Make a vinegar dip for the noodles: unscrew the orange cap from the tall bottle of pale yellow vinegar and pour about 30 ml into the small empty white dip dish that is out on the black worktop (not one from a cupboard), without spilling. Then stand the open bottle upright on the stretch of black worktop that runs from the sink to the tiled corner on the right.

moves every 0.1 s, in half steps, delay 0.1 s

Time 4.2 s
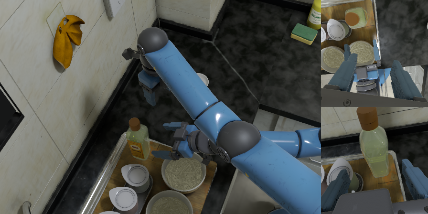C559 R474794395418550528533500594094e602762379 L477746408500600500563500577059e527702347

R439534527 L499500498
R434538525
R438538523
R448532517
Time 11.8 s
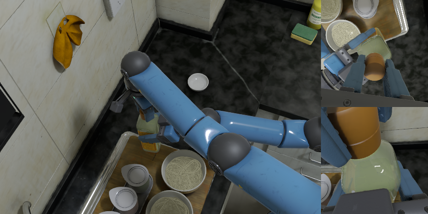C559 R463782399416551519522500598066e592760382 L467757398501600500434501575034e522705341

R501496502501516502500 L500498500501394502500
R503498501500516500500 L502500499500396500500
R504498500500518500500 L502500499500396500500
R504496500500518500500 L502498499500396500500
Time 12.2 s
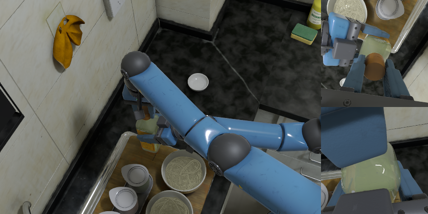C559 R463782399419550530534500594066e590759380 L467757398501600500400501505034e522706341

R503496501500516500500 L500498500500396500500
R503496501500516500500 L500498500500394500500
R504496503502518499500 L500498500500394500500
R504496500503518501500 L502498499500396500500
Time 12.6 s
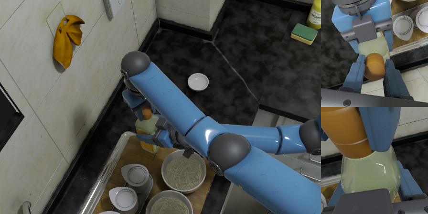C559 R463782400424551540547500589066e588758379 L467757398501600500427501432034e522705341

R504496500501516502500 L502498499498396501500
R504496500500516500500 L502498499498396501500
R503496501500518500500 L500498500500396500500
R503496501502518499500 L500498500500394500500
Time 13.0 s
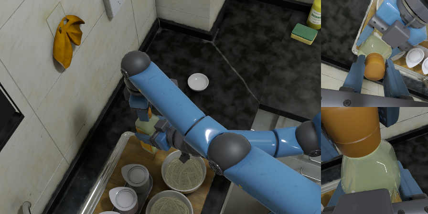C559 R463782400429550550558500582066e585757377 L467757398501600500497500400034e522705341

R503496501502518499500 L502498499500394500500
R504496500500516500500 L502498499500396500500
R504498500500516500500 L502498499500396500500
R503496501500518500500 L503498501498394501500
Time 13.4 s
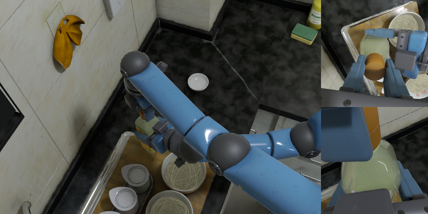C559 R464782401437551559568499573066e581755375 L467757398501600500569499428034e522705341

R503496501500518500500 L502498499500394500500
R503496501500516500500 L502498499500396500500
R504496500500516500500 L502498499500396500500
R504496500500518500500 L503498501500398500500
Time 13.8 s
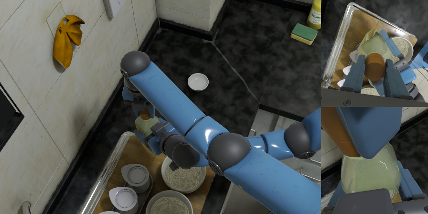C559 R464782401445550567577499564066e576752373 L467757398501600500600499499034e522705341

R502496499500514500500 L502498499500416500500
R502496499500510500500 L502498499500442500500
L502494499500468500500
L502492499
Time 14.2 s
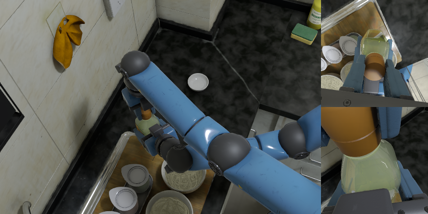C559 R464782401452550572583499556066e572750372 L467756398501600500586499552034e522705341

L503492501
hold
L502498499
hold
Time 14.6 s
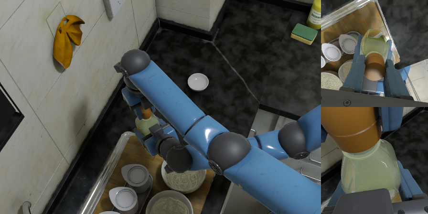C559 R465782402452550572583499556066e572749371 L467755398501600500584499553034e522705341

L502498499
L502490499
L502480499
L502472499
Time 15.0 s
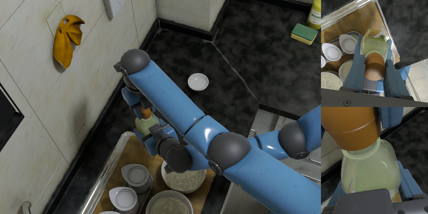C559 R464782402452550572583499556066e572749371 L467754398501600500585499553034e522705341

L502472499
L502474499
R503496501 L502480499
R508496507 L502488499
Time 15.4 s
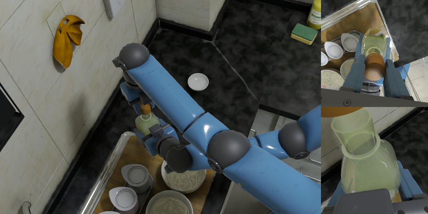C559 R465782402452550572583499556066e572749372 L467749398501600500585499553034e521703341

R514496518 L502496499500502500500
R526498538 L507502501500512500500
R538498557501498502500 L514506506500526500500
R546496573 L523512511500548500500
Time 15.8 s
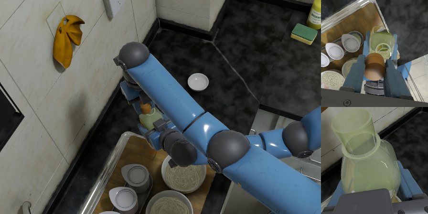C559 R468782408452551572583499556066e575752374 L467748398501600500588499548034e521703341

R553496581 L532516515501570502500
R554496583 L538520517501580502500
R554494583502498499500 L537522515500584500500
R553490581 L538524512500584500500
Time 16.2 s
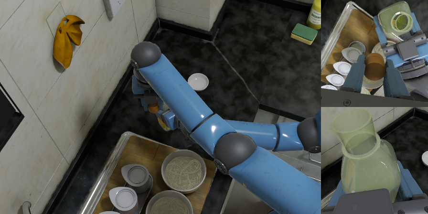C559 R479782426451550571582500557066e587758380 L474752402500600500600500497034e525708342

R553490581 L539526511500584500500
R553488581501498502500 L537528510502586499500
R553484581 L538528512502586499500
R555482582 L540530509500584500500
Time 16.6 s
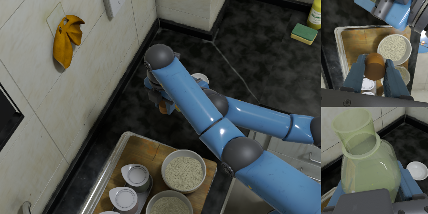C559 R491780444449550570581500559066e597761384 L482759404501600500577500437034e530715343

R554482583 L540530509500584500500
R553480581500498500500 L539532507500586500500
R552478579 L539532507500586500500
R553478581 L540534504500586500500
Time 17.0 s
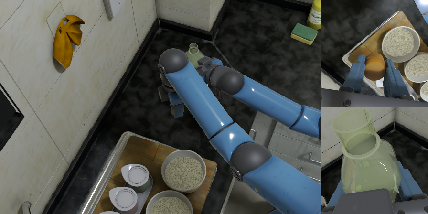C559 R502776462448550569580500560066e603762387 L491766406500600500523500403034e536721342

R553478581503500501500 L539536502500586500500
R552476579503498501500 L541536501500584500500
R554476578 L541536501500584500500
R552474579 L541538501500586500500
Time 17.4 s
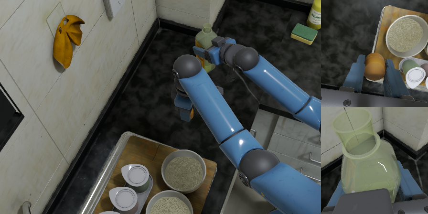C559 R513772480447550569579500561066e606762391 L500774407500600500460500409034e541727341

R550478576500500500500 L542538499500586500500
R542480564 L541538497500584500500
R533484551500500500500 L540540495500584500500
R523488531 L540542495502586499500
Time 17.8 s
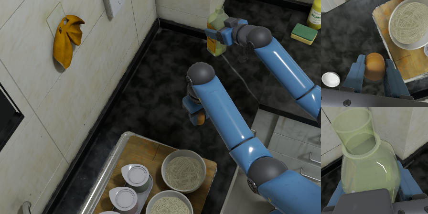C559 R523769496447550569579500561066e605761397 L509783407500600499412500452034e547734339

R514490518 L541542492502586499500
R508492507 L542544490500586500500
L540544491500584500500
L537540490500576500500
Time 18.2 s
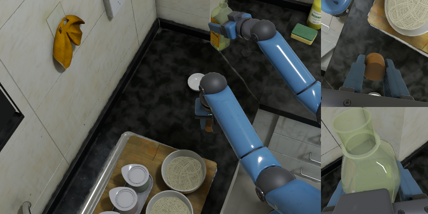C559 R526767500447550569579500561066e605761400 L517793406500600500401500515034e553740335

L533534490501564502500
L522524491500546500500
L513514495500528500500
L505504497500514500500
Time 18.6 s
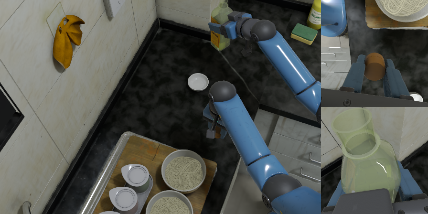C559 R526767500447550569579500561066e605761400 L523799404500600500416500555034e557744332

L504500498
hold
hold
R501498497 L499500498
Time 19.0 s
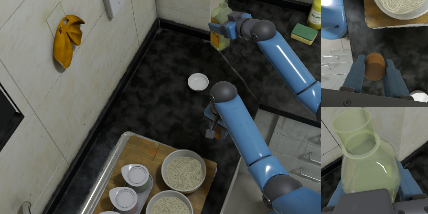C559 R526768500447550569579500561066e605761400 L524800404500600500419500558034e557744331

R501504497e500508500 L499506498e499508498
R501516497e500520500 L499518498e500520500
R501528497e500532500 L502530499e502534499
R500538500e502540499 L502540499e502540499
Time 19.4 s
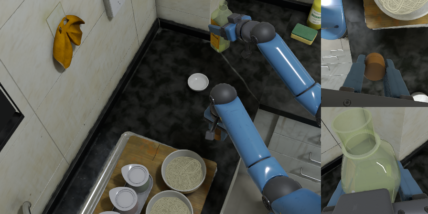C559 R526771500447550569579500561066e605763400 L524803404500600500419500558034e557746331

R500548500e504542498 L500550500e500542500
R502548499e504542498 L499550498e500542500
R503540496e502542499 L501542497e499542498
R501534497e500540500 L502538499e502542499
